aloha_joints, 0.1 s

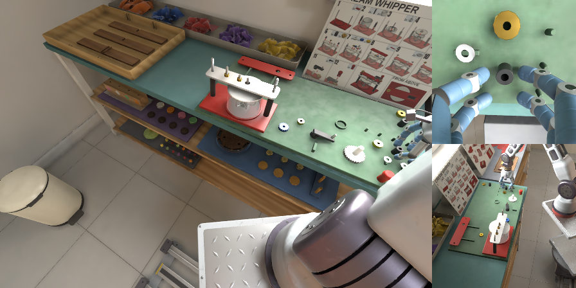R joints 58 32 118 0 30 -28, 553 -407 36, 0 0 -100, 86 -52 0, 33, tips 18 -24 146, 18 24 147, -18 24 147, -18 -24 147. Torso joints 355. Head -5 56. Camera 301 184 534, 55 -5 -83, -9 -100 0
[1.018, 0.557, 2.067, 0.007, 0.518, -0.481, 0.26, 0.018, -0.024, 0.146, 0.018, 0.024, 0.147, -0.018, 0.024, 0.147, -0.018, -0.024, 0.147, 0.355, -0.086, 0.986]

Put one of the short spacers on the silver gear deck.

[1.016, 0.560, 2.061, 0.007, 0.520, -0.479, 0.18, 0.018, -0.019, 0.146, 0.018, 0.019, 0.147, -0.018, 0.020, 0.147, -0.018, -0.019, 0.147, 0.355, -0.085, 0.986]
